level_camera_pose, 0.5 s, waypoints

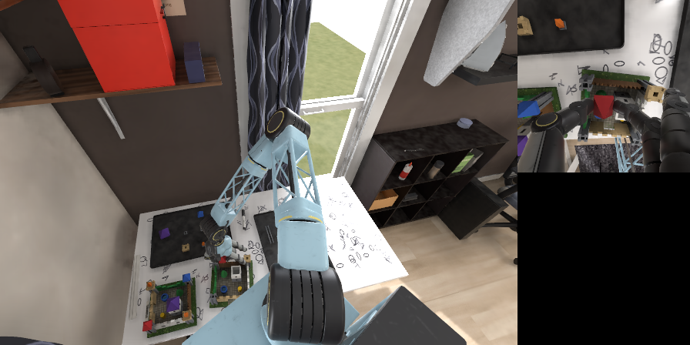R -172 1078 477, 1 100 0, 99 -1 13, 28, tips 0 -28 175, 30 108 171, 0 24 177, -30 98 175. Base. Camera 1225, 0 72 69, 100 0 0
R457769369501600500599499513028t500500500i500500500m500500500r500500500 B500500500

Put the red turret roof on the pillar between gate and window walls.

R483770342502600499600498508014t500511497i500501499m500482494
